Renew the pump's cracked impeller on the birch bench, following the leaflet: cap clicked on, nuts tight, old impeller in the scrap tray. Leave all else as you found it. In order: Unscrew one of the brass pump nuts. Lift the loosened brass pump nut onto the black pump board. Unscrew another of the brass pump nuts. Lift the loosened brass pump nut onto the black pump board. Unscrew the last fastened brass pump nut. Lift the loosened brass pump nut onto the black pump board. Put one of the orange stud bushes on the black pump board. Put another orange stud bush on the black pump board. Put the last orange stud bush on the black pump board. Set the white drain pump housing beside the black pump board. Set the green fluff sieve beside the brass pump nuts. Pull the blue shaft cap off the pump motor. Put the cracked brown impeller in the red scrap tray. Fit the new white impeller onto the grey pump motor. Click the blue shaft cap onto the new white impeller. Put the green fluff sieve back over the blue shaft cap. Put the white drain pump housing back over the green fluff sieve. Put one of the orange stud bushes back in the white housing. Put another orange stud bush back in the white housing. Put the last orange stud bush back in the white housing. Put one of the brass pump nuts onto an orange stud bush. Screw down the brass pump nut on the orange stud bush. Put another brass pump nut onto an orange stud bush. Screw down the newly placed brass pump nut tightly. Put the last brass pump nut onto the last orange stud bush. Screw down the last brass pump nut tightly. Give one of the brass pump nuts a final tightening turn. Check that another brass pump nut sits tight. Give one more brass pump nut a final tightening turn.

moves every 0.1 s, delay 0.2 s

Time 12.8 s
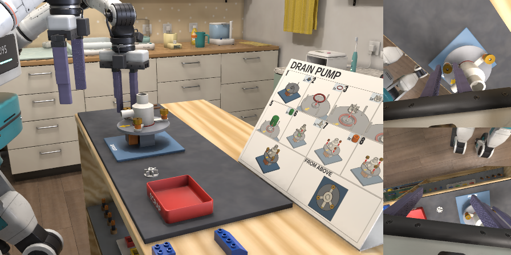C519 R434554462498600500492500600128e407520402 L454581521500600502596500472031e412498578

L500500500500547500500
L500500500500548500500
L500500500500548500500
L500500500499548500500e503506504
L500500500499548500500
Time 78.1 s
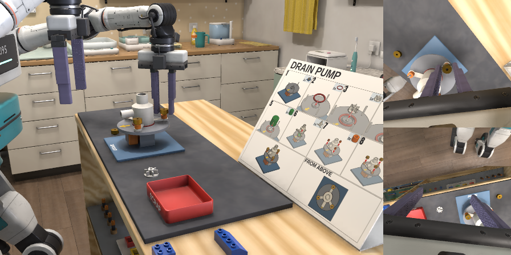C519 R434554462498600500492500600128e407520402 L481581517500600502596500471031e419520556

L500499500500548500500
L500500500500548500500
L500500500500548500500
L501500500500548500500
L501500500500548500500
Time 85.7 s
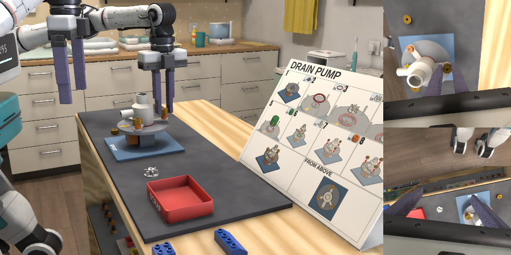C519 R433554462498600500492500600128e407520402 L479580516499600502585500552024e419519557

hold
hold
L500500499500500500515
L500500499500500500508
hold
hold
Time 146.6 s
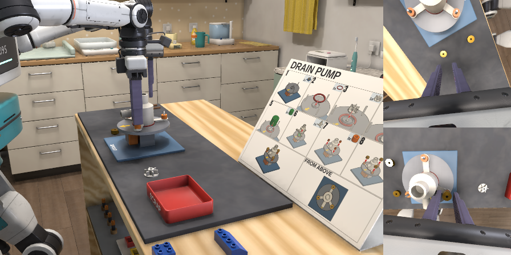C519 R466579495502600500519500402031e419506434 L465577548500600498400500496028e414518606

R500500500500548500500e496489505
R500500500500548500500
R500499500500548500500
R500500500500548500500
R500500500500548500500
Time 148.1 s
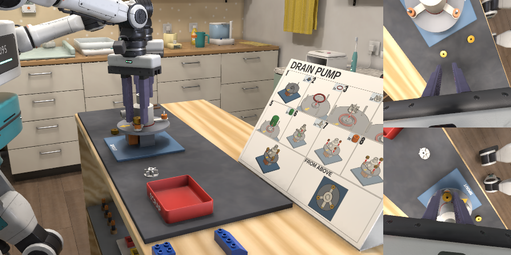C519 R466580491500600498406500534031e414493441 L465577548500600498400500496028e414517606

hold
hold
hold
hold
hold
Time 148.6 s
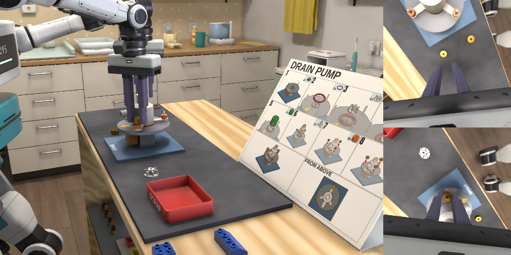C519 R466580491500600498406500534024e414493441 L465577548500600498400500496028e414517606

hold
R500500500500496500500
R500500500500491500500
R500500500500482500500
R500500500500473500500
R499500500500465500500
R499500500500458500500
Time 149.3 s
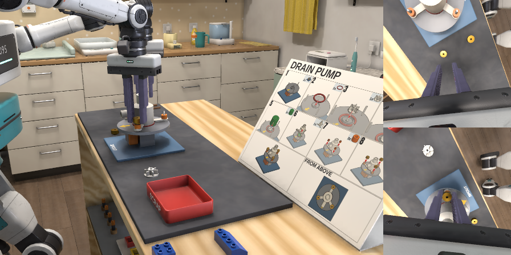C519 R466580492500600498402500519023e414494440 L465577548500600498400500496028e414517606

R499500500500454500500
R499500500500452500500
R499500500500452500500
R499500500500452500500
R499500500500452500500e503507497
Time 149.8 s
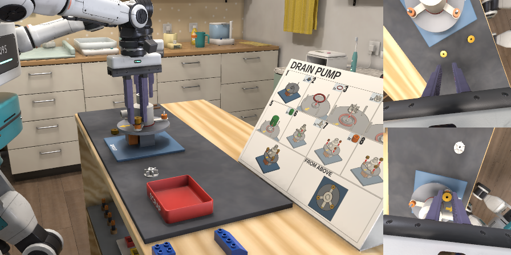C519 R467580493501600499418501442023e417499437 L465577548500600498400500496028e414517606

R499500499500452500500
R499500499500452500500
R499500499500452500500
R499500499500452500500
R499500499499452500500
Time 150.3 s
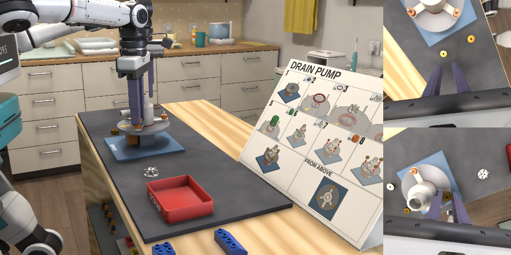C519 R467579495502600500497500400023e418504434 L465578548500600498400500496028e414517606

R499500499499452500500e502505498
R499500499500452500500
R499500499500451500500
R499500498499451500500
R499500498499452500500
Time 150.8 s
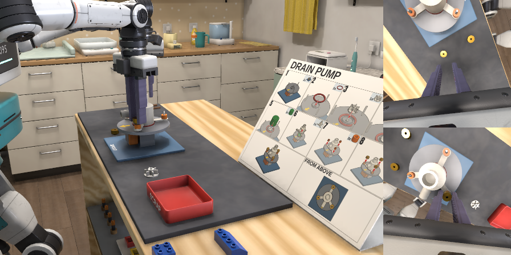C519 R465579495501600502578500438023e420509433 L465577548500600498400500496028e414517606

R499500498499452500500e501504499
R499500498499452500500
R499500498499452500500
R500500498500452500500
R500500498500452500500
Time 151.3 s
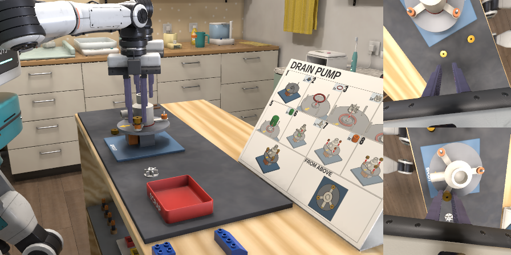C519 R463579494500600502597500526023e421512432 L465578548500600498400500496028e414517606

R500500498499452500500
R500500498500452500500e501502499
R500500498500452500500
R500500498499452500500
R500500499500453500500
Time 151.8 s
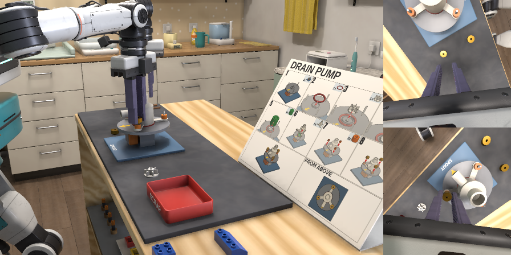C519 R463579492498600501537500593023e422516431 L465577548500600498400500496028e414517606

R500500499500458499500
R500500499500474499500
R500500499500491500500
hold
hold
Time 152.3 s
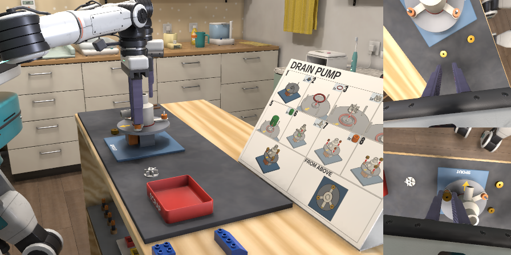C519 R465579491499600500462500592023e423518431 L465577548500600498400500496028e414517606

R500500499499488500500
R500500499499477500500
R500500499500480500500
R500499499500488500500
R500499499499494500500
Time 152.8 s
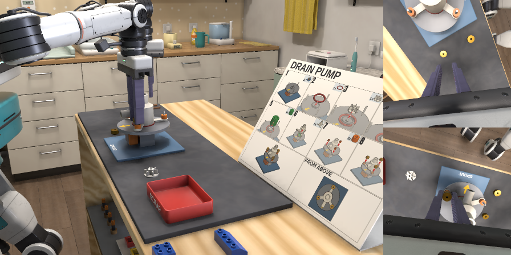C519 R465579491499600499445500583023e423519431 L465577548500600498400500496028e414517606

hold
hold
R500499499500501500515
R500499499500501500508
hold
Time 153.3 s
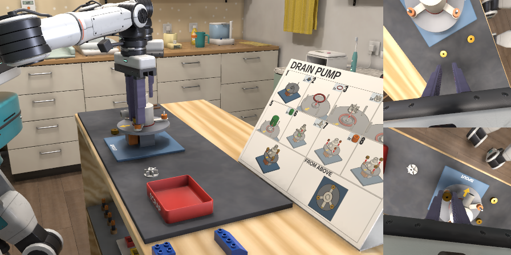C519 R465579491499600499435500576023e423519431 L465577548500600498400500496028e414517606

hold
hold
R500501501
hold
R500500500500504500500
R500500500500509500500
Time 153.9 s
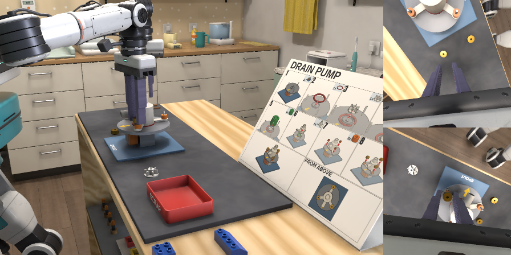C519 R465579491499600499436500576031e423519431 L465577548500600498400500496028e414517606

R500500501500518500500e499495501
R500500501500527500500
R500499500500535500500
R500500500500542500500
R500500500500546500500
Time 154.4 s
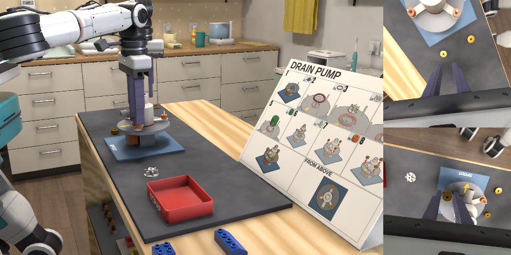C519 R465579491499600499458500591031e423518431 L465577548500600498400500496028e414517606

R500500500500548500500
R500500500500548500500e497492501
R500500500500548500500
R500500500500548500500
R500500500500548500500
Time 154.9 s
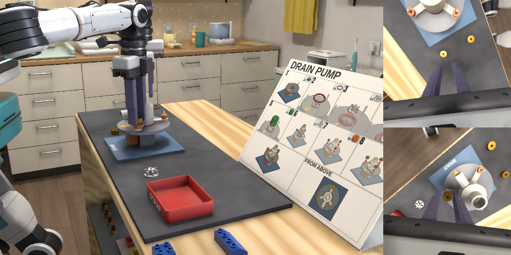C519 R463579492499600500543500590031e422515431 L465578548500600498400500496028e414517606

R500500500500548500500
R500500500500548500500
R500500500500548500500e497491500
R500500500501548500500
R500500500500548499500
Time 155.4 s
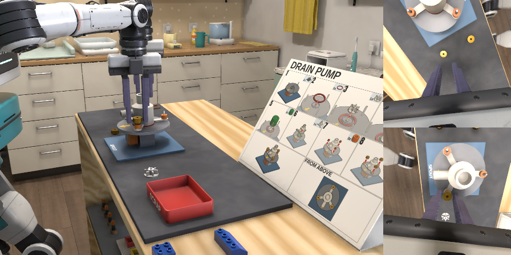C519 R463579494499600501598501520031e422513432 L465577548500600498400500496028e414517606

R500500500500548500500
R500499501500548500500
R500500500500548500500e496491503
R500500500500548500500
R500500500500548500500
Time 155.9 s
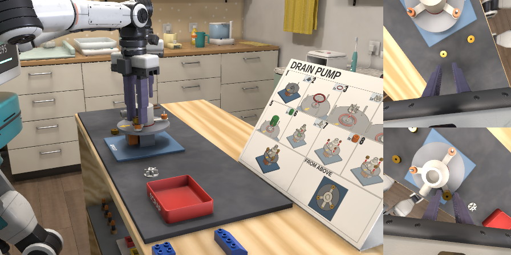C519 R465579495501600501574500433031e420509433 L465577548500600498400500496028e414517606

R500500500500548500500
R500501500500548500500
R500500500500548500500
R500499500500548500500e496488505
R500500500500548500500
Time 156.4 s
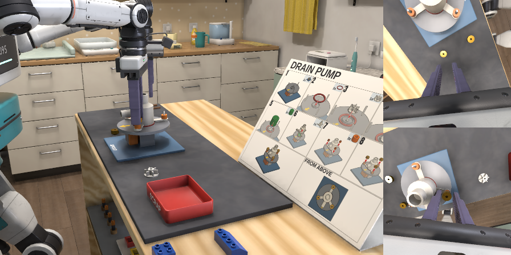C519 R466579494501600500491500400031e419505434 L465577548500600498400500496028e414517606

R500500500500548500500
R500500500500548500500
R500499500500548500500
R500500500500547500500
R500500500500545500500
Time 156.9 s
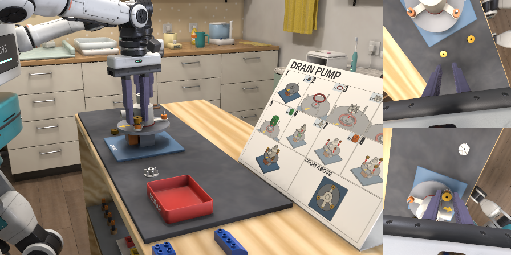C519 R467579493501600499415500448031e416499437 L465577548500600498400500496028e414517606

R500500500500538500500
R500499500500530500500e496491508
R499500499500521501500
R500500500500513500500
R500500500500506500500
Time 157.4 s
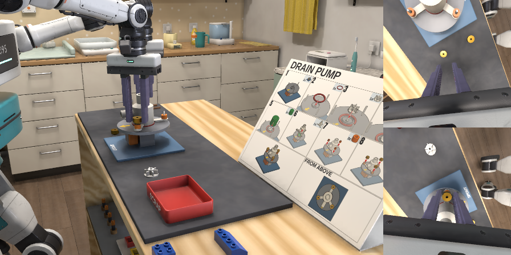C519 R466579492500600499403500522031e414494440 L465577548500600498400500496028e414517606

hold
hold
R500500500500499500469
hold
hold
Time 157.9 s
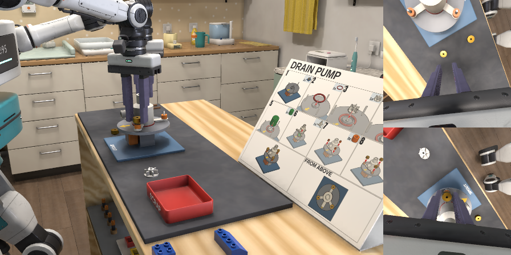C519 R466579491500600499406500534031e414493441 L465577548500600498400500496028e414517606

hold
hold
hold
hold
R500500500500496500500
R500500500500491500500
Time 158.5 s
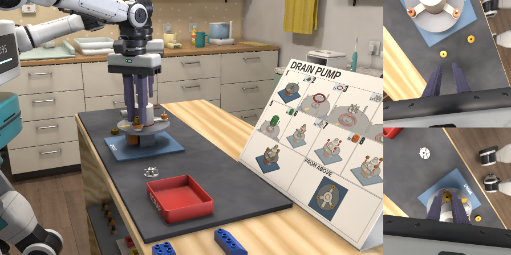C519 R466579491500600499406500533022e414493441 L465577548500600498400500496028e414517606

R500500500500483500500
R500500500500473500500
R500499500500464500500
R500499500500458500500
R500499500500454500500
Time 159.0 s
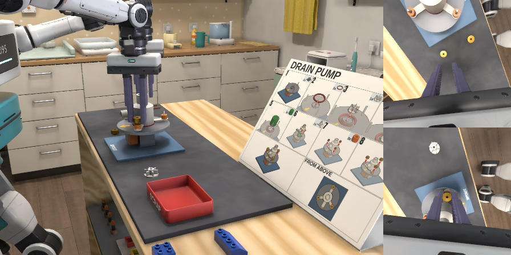C519 R467579492500600499400500500022e415495439 L465577548500600498400500496028e414517606

R500498500500452500500
R500498500500452500500
R499498500500452500500
R499498500500452500500
R499498500500452500500e502505498
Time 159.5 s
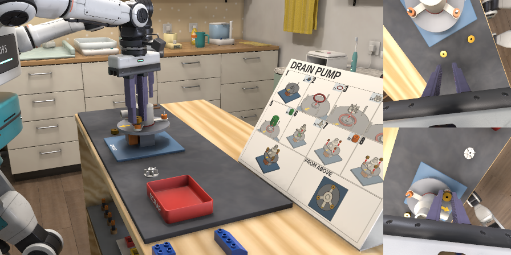C519 R467579493501600499438500422022e417501436 L465578548500600498400500496028e414517606

R499498499500452500500
R499498499500452500500
R499498499500452500500
R499498499500452500500
R499498499500452500500
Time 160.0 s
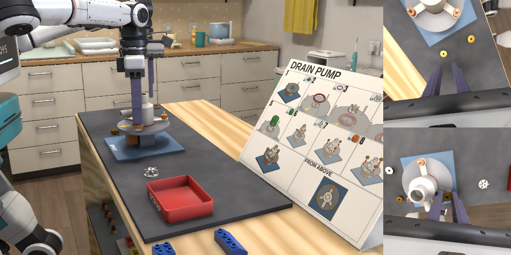C519 R466579495501600501525500403022e419505434 L465578548500600498400500496028e414517606

R499498499500452500500
R500498498500452500500e501504498
R500497498500452500500
R500497498500452500500
R500497498500452500500
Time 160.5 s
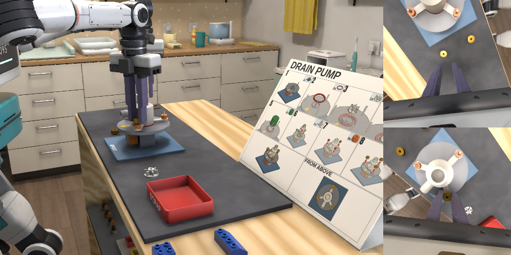C519 R464579495500600502593500462022e421510433 L465577548500600498400500496028e414517606

R500497498500452500500
R500500499500452500500
R500501499499452500500e501503499
R500501498499452500500
R500501498500452500500
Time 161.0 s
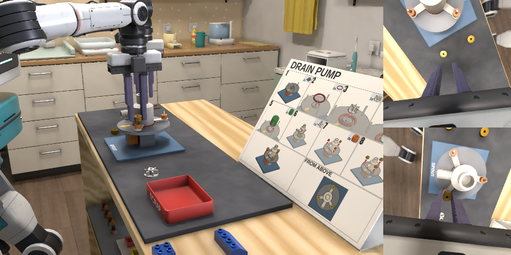C519 R463578493499600502586500552022e422514432 L465577548500600498400500496028e414517606

R500501499500452500500
R500501499499452500500
R500501499499452500500
R500500499500453500500e500502500
R500500500500457500500
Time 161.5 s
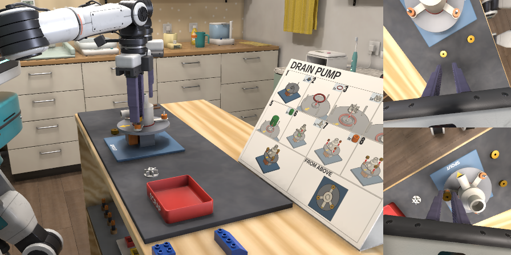C519 R464578492498600500510500600022e423517431 L465577548500600498400500496028e414517606

R500500500500474500500
R500500500
R500500500500499500500
hold
R500500500500498500500
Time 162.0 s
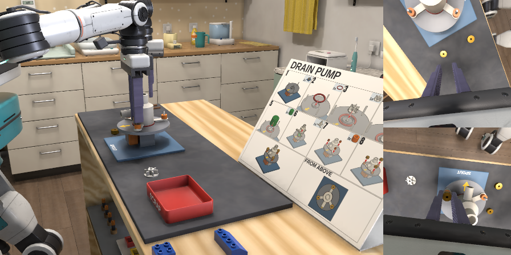C519 R465578491498600499461500592022e423518431 L465577548500600498400500496028e414517606

R500500500500488500500
R500500500500478500500
R500500500500480500500
R500499500500488499500
R500499500500494499500
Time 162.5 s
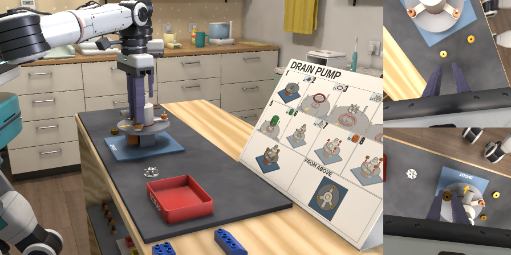C519 R465578491498600499442500581022e423519431 L465577548500600498400500496028e414517606

hold
hold
R500498500500502500500
R500496500500503500500
R500492500500504500500
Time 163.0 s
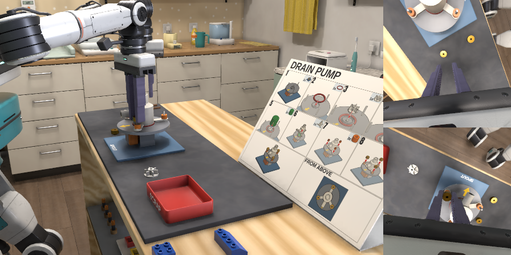C519 R465578491499600499435500576022e423519431 L465577548500600498400500496028e414517606

R501490499500507500500
R503490498500511500500
R506493497500514501500
R510498494500515500500
R513503492500517500500
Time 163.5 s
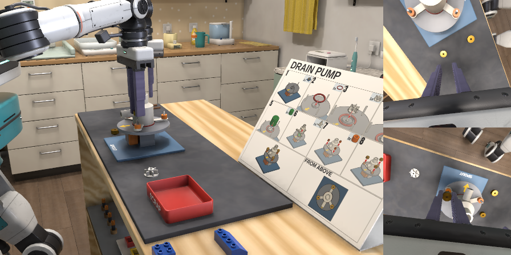C519 R466574490499600499447500585022e423517431 L465577548500600498400500496028e414517606

R514505491500518500500
R515506491500517500500
R515506490500517499500
R515506490500517499500
R515507490500517500500
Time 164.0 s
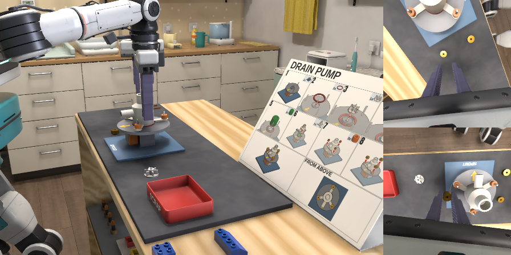C519 R473576486498600500478500597022e423518433 L465577548500600498400500496028e414517606

R514507491500518500500
R513508492500518499500e502500504
R512510493500517499500
R510512494500517500500
R508515495500517500500
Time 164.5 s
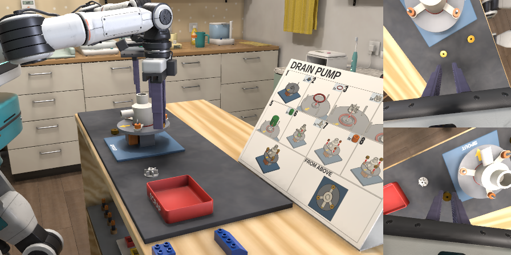C519 R480580481498600500512500599022e424519434 L465578548500600498400500496028e414518606

R506518497500517499500
R505520497500518499500
R504521498500518500500
R503522499500517500500
R503520500500515500500
